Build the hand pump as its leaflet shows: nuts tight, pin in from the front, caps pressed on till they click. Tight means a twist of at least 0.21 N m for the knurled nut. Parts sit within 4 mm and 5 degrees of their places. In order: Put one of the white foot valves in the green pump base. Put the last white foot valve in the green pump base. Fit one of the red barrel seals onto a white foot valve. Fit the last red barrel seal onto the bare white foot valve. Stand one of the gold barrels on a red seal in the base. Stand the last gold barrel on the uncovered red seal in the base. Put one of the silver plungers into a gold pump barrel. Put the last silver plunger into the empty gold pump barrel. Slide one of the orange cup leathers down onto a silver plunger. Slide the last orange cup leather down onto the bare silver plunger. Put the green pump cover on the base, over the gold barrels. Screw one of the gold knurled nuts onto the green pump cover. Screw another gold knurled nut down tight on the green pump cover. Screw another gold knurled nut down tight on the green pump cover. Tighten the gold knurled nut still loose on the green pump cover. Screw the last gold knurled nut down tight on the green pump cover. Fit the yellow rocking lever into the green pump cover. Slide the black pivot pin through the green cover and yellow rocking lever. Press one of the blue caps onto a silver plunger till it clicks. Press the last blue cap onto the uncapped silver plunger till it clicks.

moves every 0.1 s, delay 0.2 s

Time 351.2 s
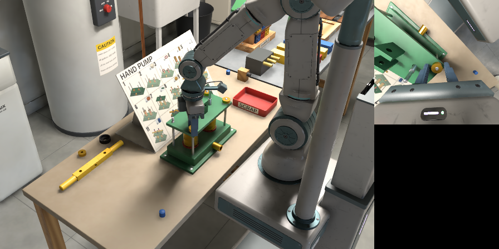C538 R500705505500600500518500402038e563588487

R497477498500490500500
R492467497501485500500
R486467495501482500500
R476476491500481500500
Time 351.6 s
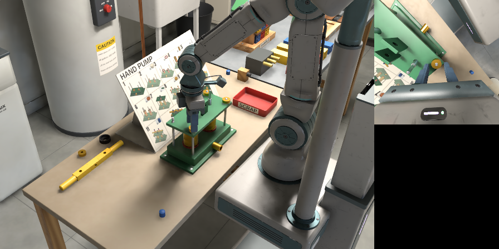C538 R498695504500600501533500406038e567587484

R469487488499481500500
R463497488500480500500
R460502488500480500500
R458505487500480500500
